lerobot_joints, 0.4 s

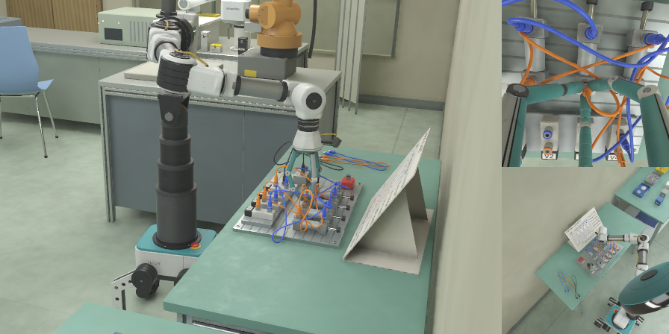R joints 85 71 -94 97 82 -79 149, 553 -505 76, 3 -6 -100, -53 -85 3, 6, tips 0 -8 197, 9 5 199, -8 5 199. Torso joints 344. Base. Camera 684 -2142 787, -17 92 -36, 98 19 3
{"j1.pos": 85.1, "j2.pos": 71.1, "j3.pos": -94.0, "j4.pos": 97.5, "j5.pos": 82.1, "j6.pos": -79.3, "j7.pos": 149.5, "grip.pos": 3, "thumb_x.pos": 0.0, "thumb_y.pos": -7.7, "thumb_z.pos": 197.4, "index_x.pos": 8.6, "index_y.pos": 4.9, "index_z.pos": 198.7, "middle_x.pos": -8.5, "middle_y.pos": 5.2, "middle_z.pos": 198.7, "t1.pos": 344.2, "forward.pos": 0.0, "left.pos": 0.0, "turn_left.pos": 0.0}

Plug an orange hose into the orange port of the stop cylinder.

{"j1.pos": 84.3, "j2.pos": 70.7, "j3.pos": -94.3, "j4.pos": 96.7, "j5.pos": 82.1, "j6.pos": -78.4, "j7.pos": 149.2, "grip.pos": 10, "thumb_x.pos": 0.0, "thumb_y.pos": 8.3, "thumb_z.pos": 191.5, "index_x.pos": -16.4, "index_y.pos": -9.2, "index_z.pos": 186.9, "middle_x.pos": 15.4, "middle_y.pos": -8.9, "middle_z.pos": 187.9, "t1.pos": 343.6, "forward.pos": 0.1, "left.pos": 0.1, "turn_left.pos": 0.0}
